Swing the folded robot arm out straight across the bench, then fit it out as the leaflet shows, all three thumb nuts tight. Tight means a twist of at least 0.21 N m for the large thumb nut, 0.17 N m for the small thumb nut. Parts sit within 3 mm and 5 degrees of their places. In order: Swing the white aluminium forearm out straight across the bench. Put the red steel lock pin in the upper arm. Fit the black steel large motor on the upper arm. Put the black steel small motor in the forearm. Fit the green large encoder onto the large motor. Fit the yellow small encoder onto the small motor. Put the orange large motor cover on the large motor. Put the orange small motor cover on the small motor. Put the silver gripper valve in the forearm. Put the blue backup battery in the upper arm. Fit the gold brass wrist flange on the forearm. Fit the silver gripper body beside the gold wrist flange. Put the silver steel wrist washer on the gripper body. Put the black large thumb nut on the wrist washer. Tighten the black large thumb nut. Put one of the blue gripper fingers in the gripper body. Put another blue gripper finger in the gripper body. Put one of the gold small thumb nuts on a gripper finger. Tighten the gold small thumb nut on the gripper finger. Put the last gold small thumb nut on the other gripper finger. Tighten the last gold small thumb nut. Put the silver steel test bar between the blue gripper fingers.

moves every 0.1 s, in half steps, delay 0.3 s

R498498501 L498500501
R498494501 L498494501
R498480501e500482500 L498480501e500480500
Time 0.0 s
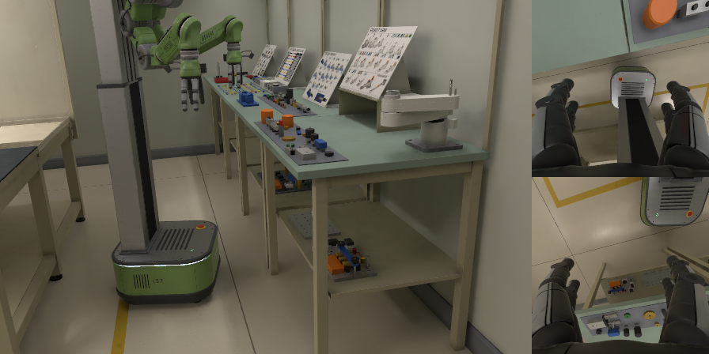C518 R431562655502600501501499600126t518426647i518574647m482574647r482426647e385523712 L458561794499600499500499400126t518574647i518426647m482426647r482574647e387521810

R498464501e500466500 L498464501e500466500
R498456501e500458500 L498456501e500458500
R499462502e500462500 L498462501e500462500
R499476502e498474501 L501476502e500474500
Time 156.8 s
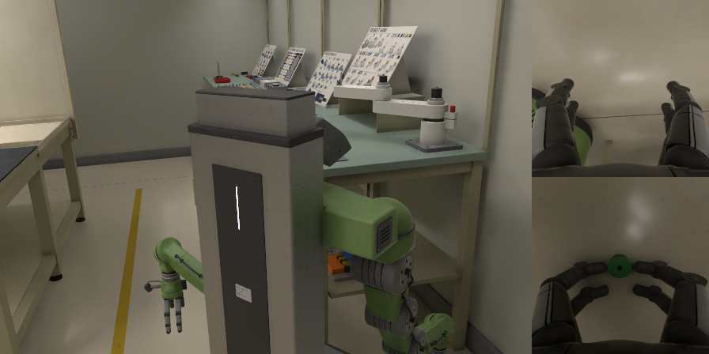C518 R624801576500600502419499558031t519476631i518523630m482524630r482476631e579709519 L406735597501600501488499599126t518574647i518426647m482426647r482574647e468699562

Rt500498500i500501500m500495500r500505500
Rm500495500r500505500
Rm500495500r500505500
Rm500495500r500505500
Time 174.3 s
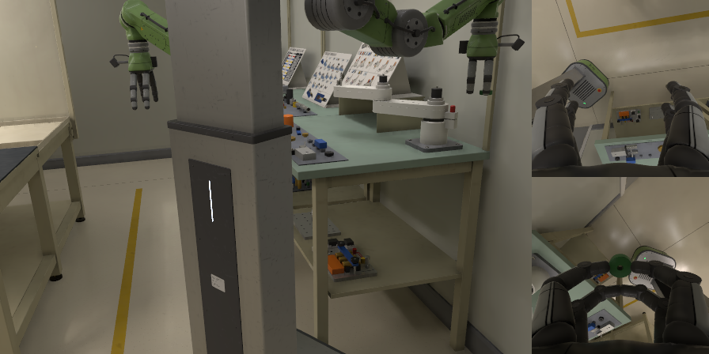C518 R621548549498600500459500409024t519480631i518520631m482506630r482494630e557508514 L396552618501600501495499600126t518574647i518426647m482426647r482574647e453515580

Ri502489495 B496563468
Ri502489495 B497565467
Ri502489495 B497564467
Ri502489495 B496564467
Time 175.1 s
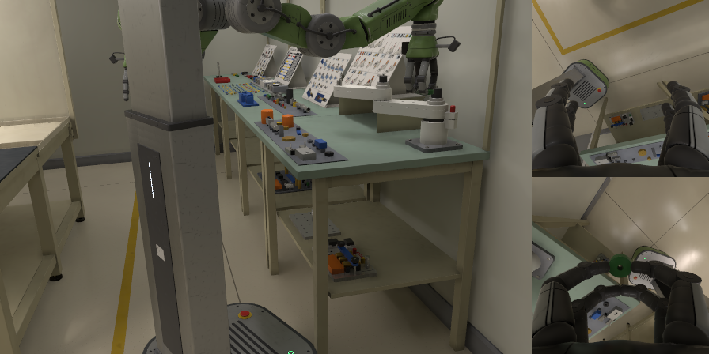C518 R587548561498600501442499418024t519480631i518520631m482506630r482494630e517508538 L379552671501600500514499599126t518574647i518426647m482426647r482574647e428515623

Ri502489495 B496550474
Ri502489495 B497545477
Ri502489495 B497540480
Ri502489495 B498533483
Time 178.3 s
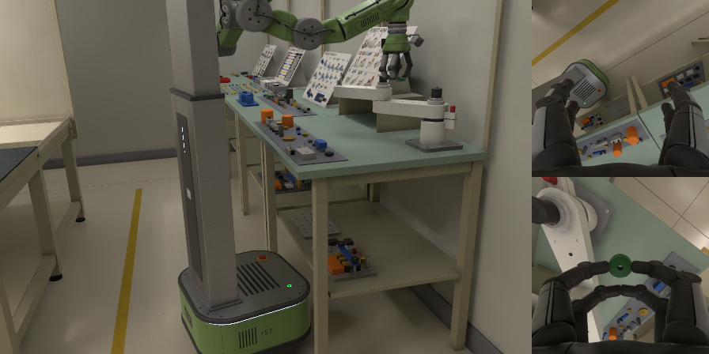C518 R596548638498600501429500429024t519480631i518520631m482506630r482494630e525508626 L410552782502600500531499595126t518574647i518426647m482426647r482574647e451515723

Ri503489495
Ri503489495
R508500491i503489495
R526498482i503489495
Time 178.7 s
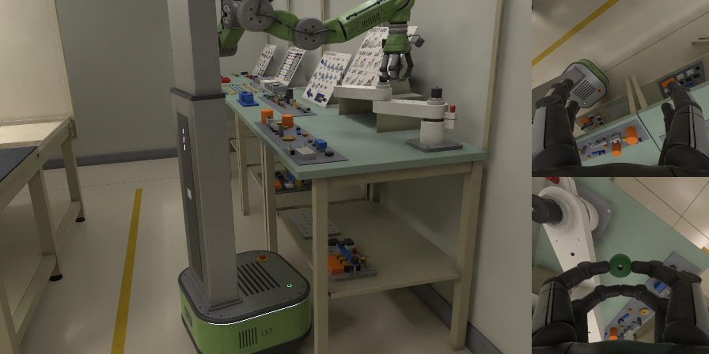C518 R597548638498600501429499429024t519480631i518520631m482506630r482494630e525508626 L410552782501600500531499595126t518574647i518426647m482426647r482574647e451515723

R550496465i503489495
R574490446500502500500i503489495
R591492432i503489495
R600494426499502498500i503489495
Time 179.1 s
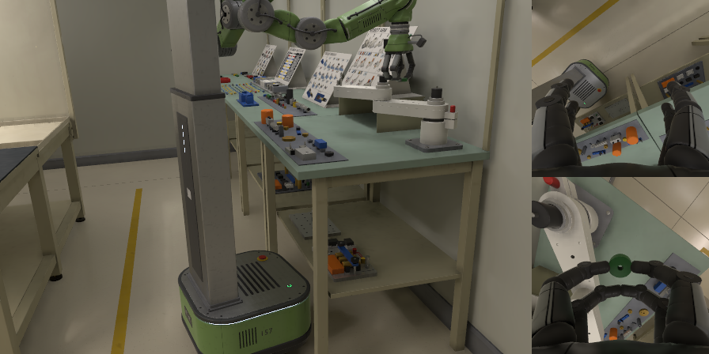C518 R600548636498600501429499429024t519480631i518520631m482506630r482494630e530506625 L410552782502600500531499595126t518574647i518426647m482426647r482574647e451515723

R596500427i503489495
R586508436i503489495
R567512450499502496500i503489495
R546510464i503489495
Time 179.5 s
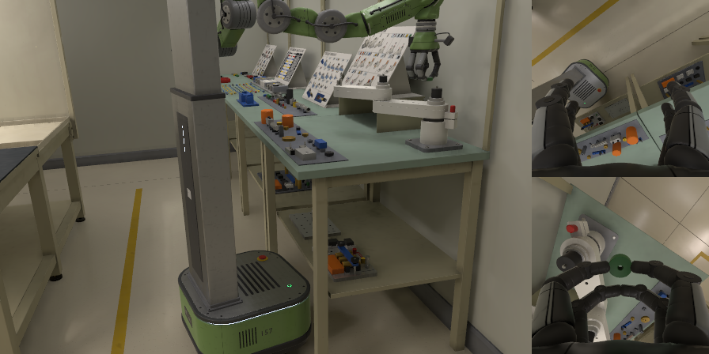C518 R619547622497600501428498430024t519480631i518520631m482506630r482494630e549500621 L410552782502600500531499595126t518574647i518426647m482426647r482574647e451515723

R525506478i503489495
R509502489i504489495
Ri504489495
Ri504489495
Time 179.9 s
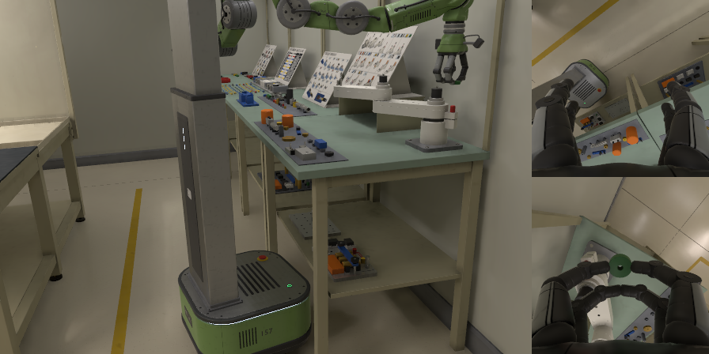C518 R633550612497600501428498431024t519480631i518520631m482506630r482494630e559497617 L410552782502600500531499595126t518574647i518426647m482426647r482574647e451515723

Ri504489495
Ri504489495
Ri504489495 B500501500
Ri504489495 B502509503
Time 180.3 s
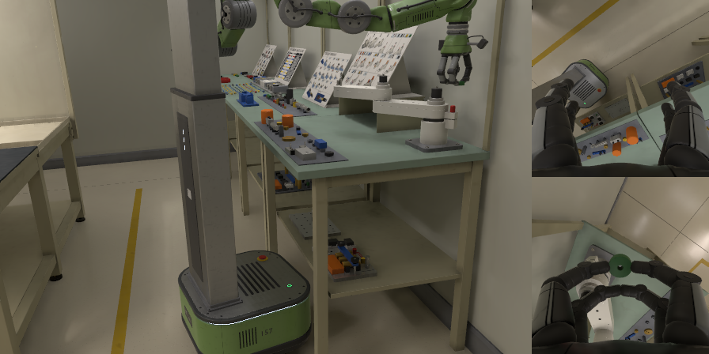C518 R633550612498600501428499431024t519480631i518520631m482506630r482494630e559497617 L410552782502600500531499595126t518574647i518426647m482426647r482574647e451515723

Ri504489495 B504523509
Ri504489495 B505537514
R494492516i504489495 B506544516
Ri504489495 B507544516
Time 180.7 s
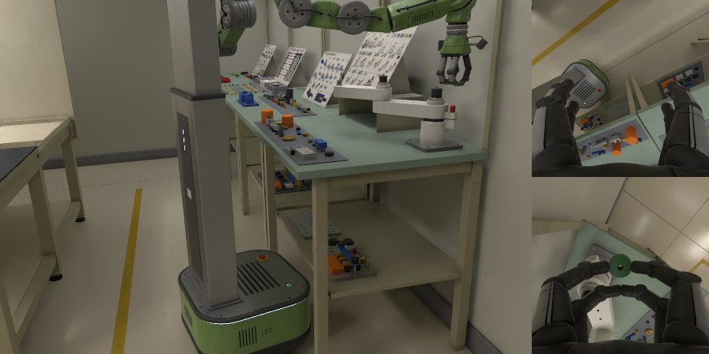C518 R633551616498600502429500430024t519480631i518520631m482506630r482494630e558497622 L408551784501600501530499595126t518574647i518426647m482426647r482574647e449515727

Ri504489495 B506536514
Ri504489495 B503521508
Ri504489495
Ri504489495
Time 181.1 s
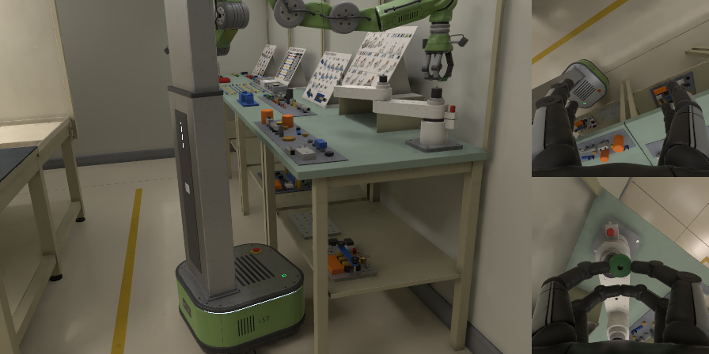C518 R629549645499600500432499427024t519480631i518520631m482506630r482494630e555497644 L397553802502600500526500597126t518574647i518426647m482426647r482574647e441515744

Ri504489495
Ri504489495
Ri504489495
Ri504489495
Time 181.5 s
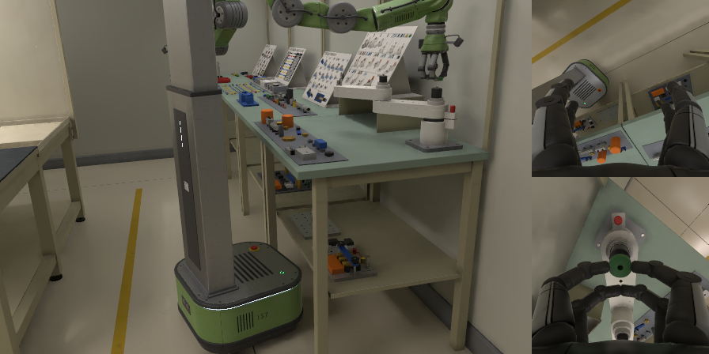C518 R630551643498600501432499427024t519480631i518520631m482506630r482494630e555497645 L397551800501600501525499597126t518574647i518426647m482426647r482574647e441515744

R494494508500500500500i504489495
Ri504489495
Ri504489495
Ri504489495
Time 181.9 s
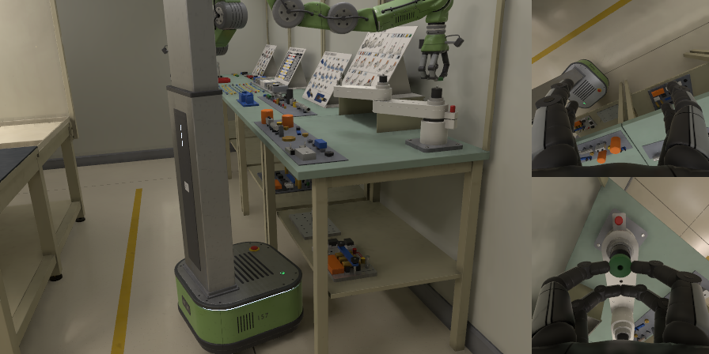C518 R629550646498600500432499427024t519480631i518520631m482506630r482494630e554497645 L396553802502600500525500597126t518574647i518426647m482426647r482574647e440515745

R499502496i504489495
R499510502i504489495
R497520505i504489495
R497516503i504489495
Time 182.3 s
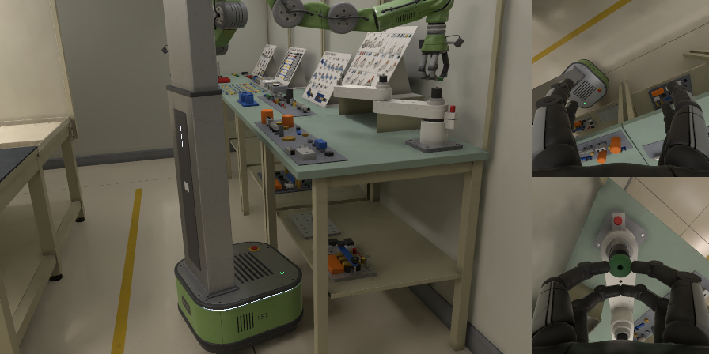C518 R629550644498600501432499427024t519480631i518520631m482506630r482494630e554497645 L396552801501600501525499597126t518574647i518426647m482426647r482574647e440515745

Ri504489495
Ri504489495
Ri504489495
Ri505489495
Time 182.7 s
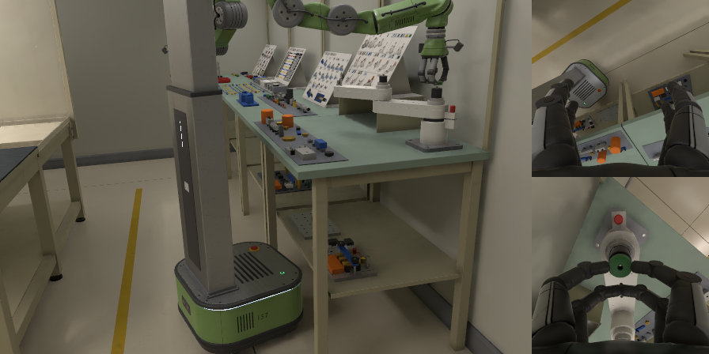C518 R629553645498600501432499427024t519480631i518520631m482506630r482494630e554499645 L396552802501600500525499597126t518574647i518426647m482426647r482574647e440515745

Ri505489495
R496496501i505489495
Ri505489495
Ri505489495
Rt499507496i505490495
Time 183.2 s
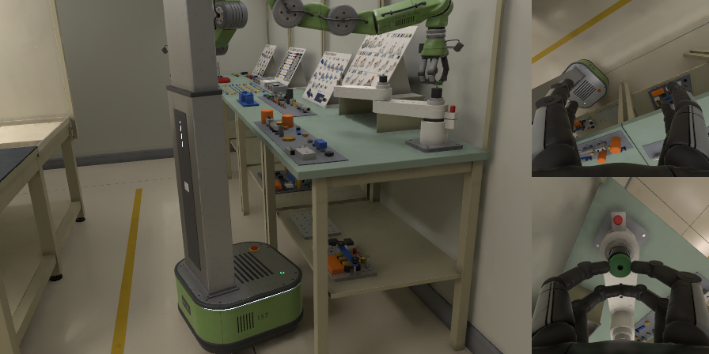C518 R629553645498600501432499427024t519480631i518520631m482506630r482494630e554499645 L396552801501600500525499597126t518574647i518426647m482426647r482574647e440515745

Ri505490495
Ri505490496
R496500501t500507497i505489496
Ri505489496
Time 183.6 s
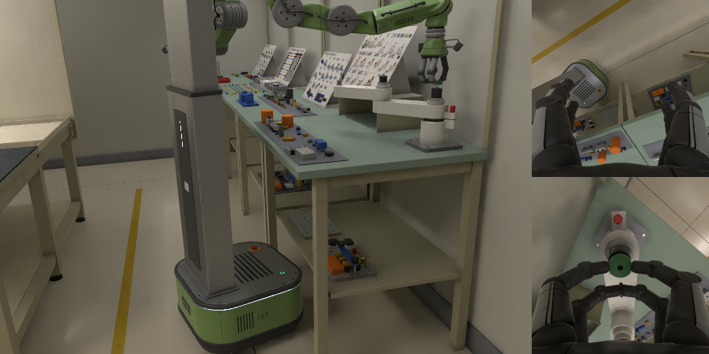C518 R629553645498600501432499427024t518481631i518520631m482506630r482494630e554499645 L396552801501600500525499597126t518574647i518426647m482426647r482574647e440515745

R496502501i505489495
R498504501i505489495
R498508501i505489495
R500508500i504489496
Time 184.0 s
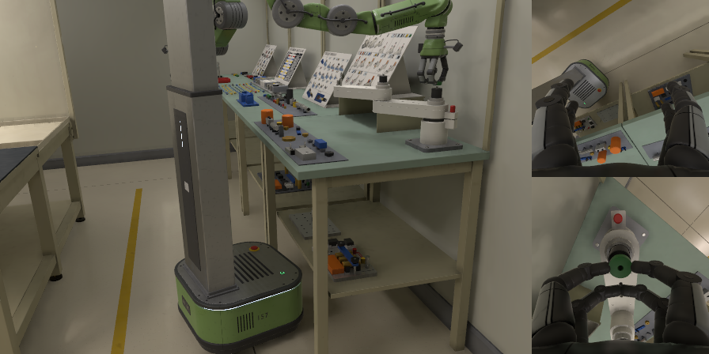C518 R629553645498600501432499427024t518481631i518521631m482506630r482494630e554499645 L396552801501600500525499597126t518574647i518426647m482426647r482574647e440515745

R499506498i504489496
Ri504489496
Ri504489495
Ri504489495
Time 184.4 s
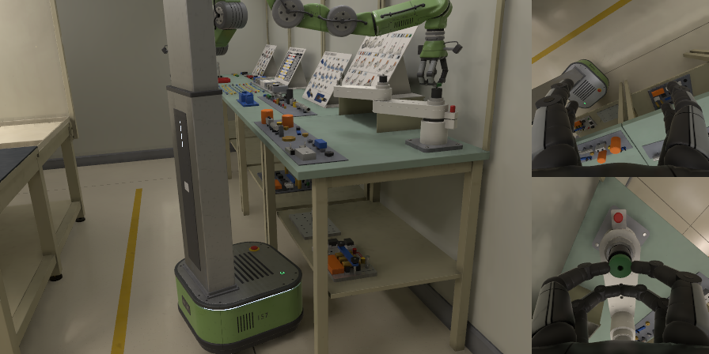C518 R629555645498600501432499427024t518481631i518520631m482506630r482494630e554500646 L396552801501600500525499597126t518574647i518426647m482426647r482574647e440515745

Ri504489495
R498500499i504489495
R498504499i504489495
R498506499i504489496
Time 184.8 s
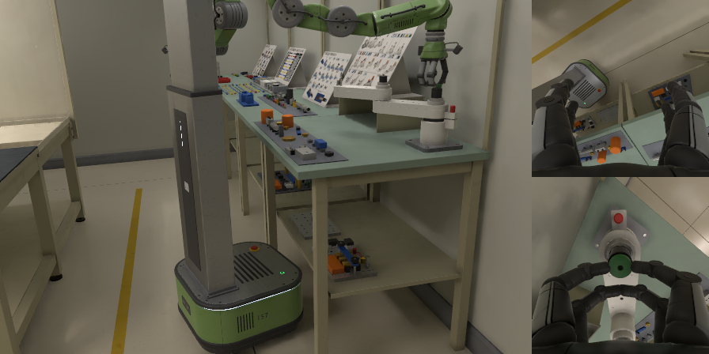C518 R629555645498600501432499427024t518481631i518520631m482506630r482494630e554500646 L396552801501600500525499597126t518574647i518426647m482426647r482574647e440515745

Ri504489496
Ri504489496
Ri504489496
Ri504489496
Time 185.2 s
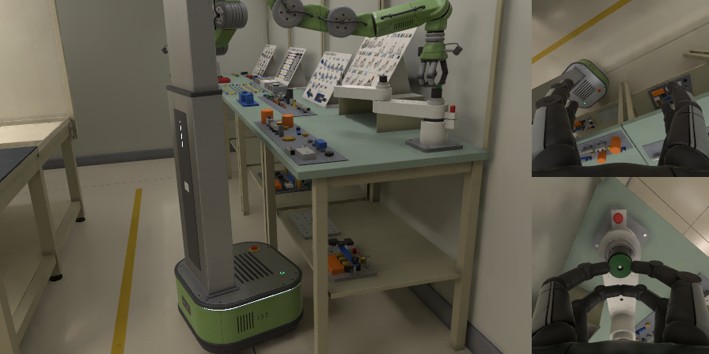C518 R629556645498600501432499427024t518481631i518520631m482506630r482494630e554500645 L396552801501600500525499597126t518574647i518426647m482426647r482574647e440515745

Rt500503498i502494498m500496498r500504498
Rt500499500i500499500m500499500r500501500
Ri500501500m500501500r500499500
Rt500499500i500502500m500502500r500498500
Rt500498500i500503500m500502500r500498500
Rt500498500i500503500m500503500r500497500
Rt500493500i500508500m500513500r500487500
Rt500492500i500509500m500518500r500482500
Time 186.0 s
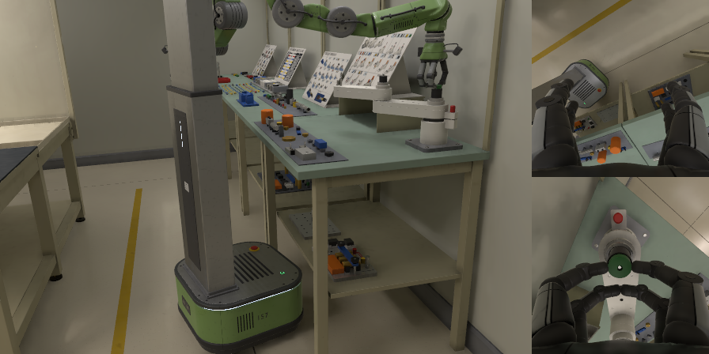C518 R629557645498600501432499427029t518478631i518523631m482508631r482492631e554500646 L396552801501600500525499597126t518574647i518426647m482426647r482574647e440515745

Rt500496499i500506499
R498498501t500501499i500501499
Ri500497500
Ri500496500
R498496499
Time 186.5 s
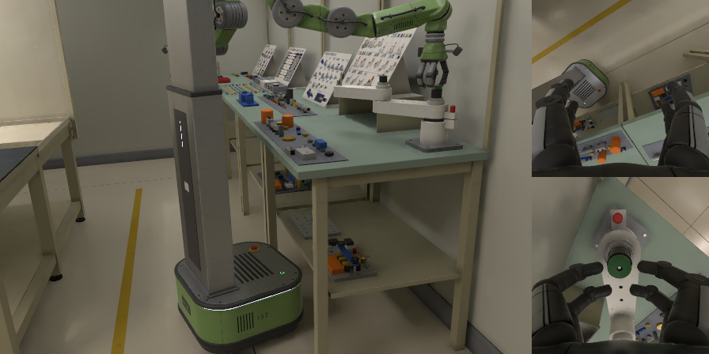C518 R629557645498600501432499427043t518471631i518530631m482524631r482476631e554500645 L396552801501600500525499597126t518574647i518426647m482426647r482574647e440515745

R498492499
R499486498
R500482500
R500484500
